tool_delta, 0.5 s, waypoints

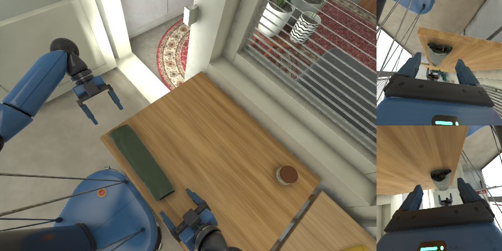R 27 606 32, -48 67 56, -76 0 -65, 86. L -226 605 327, 48 67 -57, 76 0 65, 86. Base. Camera 679, 9 90 43, 100 -9 0

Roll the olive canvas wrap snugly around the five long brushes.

R463500466 L463500466 B500500500
